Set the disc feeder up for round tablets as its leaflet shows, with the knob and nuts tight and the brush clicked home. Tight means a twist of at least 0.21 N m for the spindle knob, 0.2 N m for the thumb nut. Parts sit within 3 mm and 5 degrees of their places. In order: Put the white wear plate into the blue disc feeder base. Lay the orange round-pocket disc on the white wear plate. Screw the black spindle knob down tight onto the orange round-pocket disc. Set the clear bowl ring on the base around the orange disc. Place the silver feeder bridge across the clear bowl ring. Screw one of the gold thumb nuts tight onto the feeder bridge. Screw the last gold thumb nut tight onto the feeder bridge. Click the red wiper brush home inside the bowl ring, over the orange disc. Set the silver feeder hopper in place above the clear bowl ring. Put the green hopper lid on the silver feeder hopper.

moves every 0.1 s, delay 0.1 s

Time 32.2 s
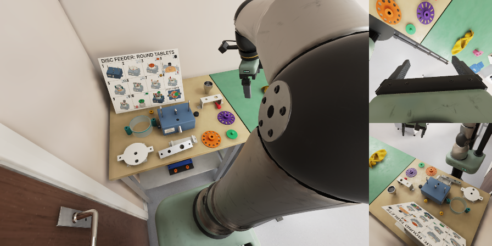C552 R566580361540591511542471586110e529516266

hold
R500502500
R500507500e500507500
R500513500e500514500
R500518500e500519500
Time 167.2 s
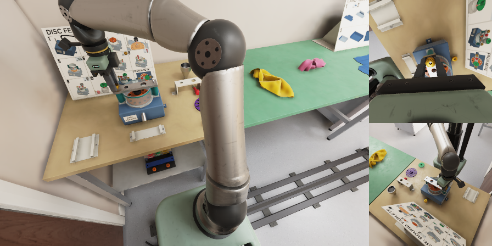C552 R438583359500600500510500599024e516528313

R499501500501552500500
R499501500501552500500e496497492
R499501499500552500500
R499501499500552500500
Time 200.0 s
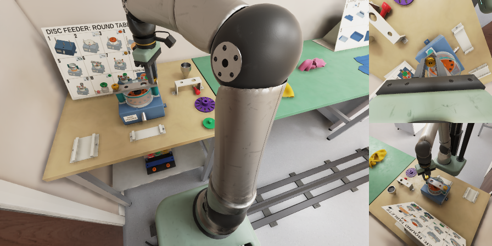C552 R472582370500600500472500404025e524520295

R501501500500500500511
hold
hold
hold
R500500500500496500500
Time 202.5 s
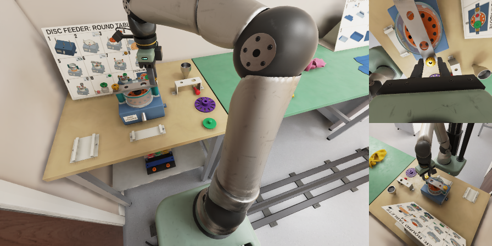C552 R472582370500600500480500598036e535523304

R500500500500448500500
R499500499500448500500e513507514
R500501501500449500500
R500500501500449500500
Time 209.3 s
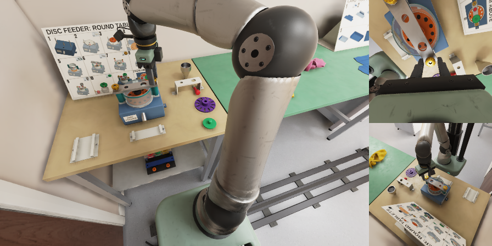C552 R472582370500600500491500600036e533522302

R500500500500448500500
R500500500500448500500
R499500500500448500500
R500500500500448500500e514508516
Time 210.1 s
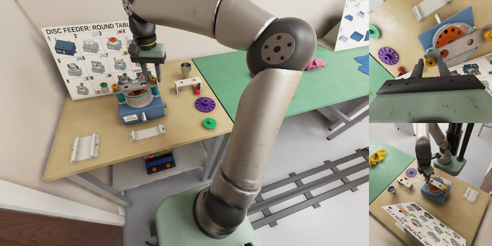C552 R472582370500600500400500490036e544529315

hold
hold
hold
R500501500500500500464
hold
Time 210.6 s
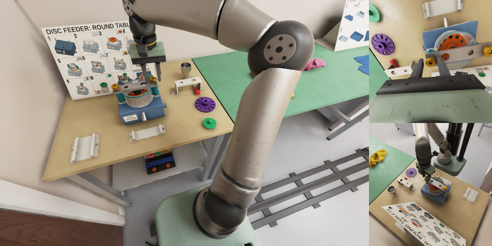C552 R472582369500600500402500481036e545529316

hold
hold
R501500500500512500500
R501500500500533500500
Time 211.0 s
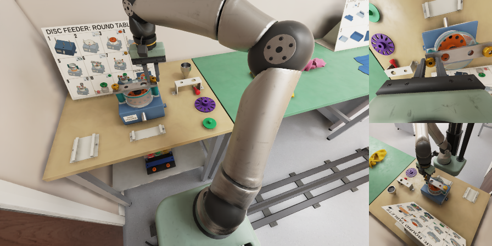C552 R472582369500600500401500483025e545529315

R501500500500548500500e488490485
R501500500500552499500
R501500500500553499500
R501500500500553499500
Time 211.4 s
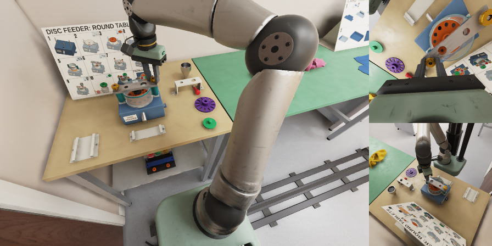C552 R472582369500600500414500551025e539525308

R501500500500552500500
R501500500500552500500
R501500500500553499500
R501500500500553499500
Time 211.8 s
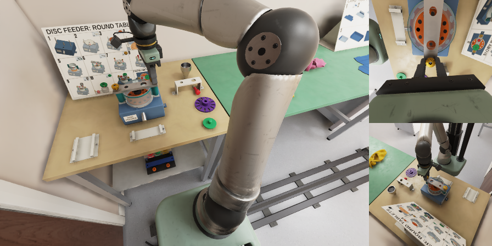C552 R472582370500600500476500597025e533522303

R501500500500553500500e494497494
R501500500500552500500
R501500500500552500500
R501500500500552500500
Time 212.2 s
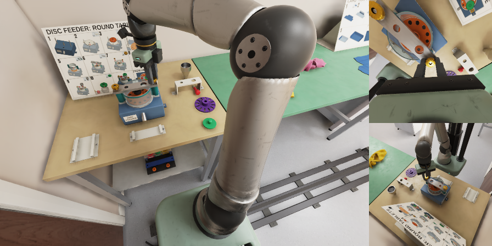C552 R472583370500600500553500585024e530521300

R501500500500552500500
R501500500500552500500
R501500500500553500500
R501500500500553500500
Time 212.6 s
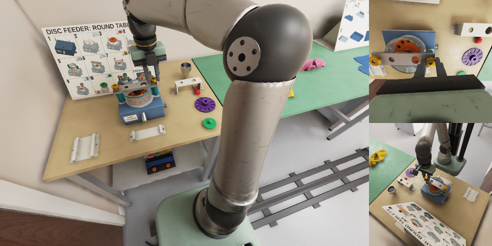C552 R472583370500600500598500521024e527520297

R501500500500552500500
R501500500500552500500
R501500500500552500500e499500500
R501500500500552500500
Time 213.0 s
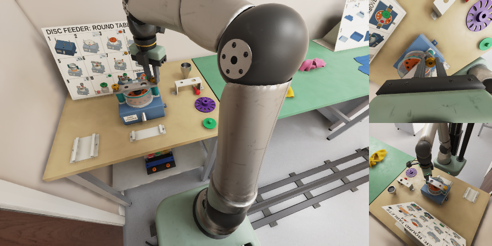C552 R472583370500600500583500444024e526520297

R501500500500552500500
R501500500500552500500
R501500500500552500500
R501500500500553500500
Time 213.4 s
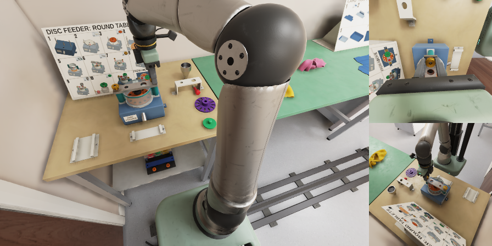C552 R472583370500600500519500402024e524520296

R501500500500540500500
R501500500500519500500
hold
hold
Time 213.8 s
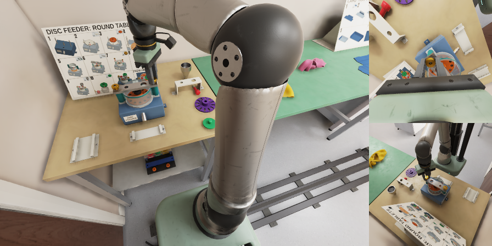C552 R472583370500600500472500404024e524520295

R501500500500500500512
hold
R499500500500495500500
R499500500500477500500
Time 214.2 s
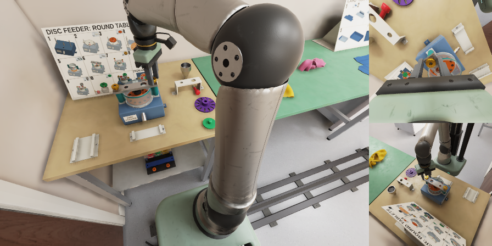C552 R473583370500600500472500404036e524520295

R500500500500458500500
R500500500500449500500
R500501500500448500500e505501504
R500500500500448500500
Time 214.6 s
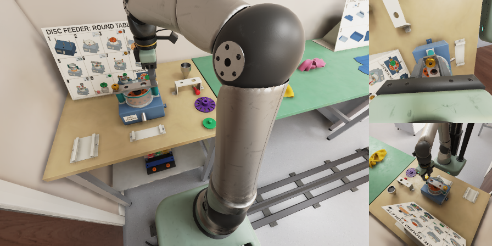C552 R472583370500600500534500406036e525520296

R500500500500448500500
R499500500500448500500
R500500500500448500500
R501500500500448500500
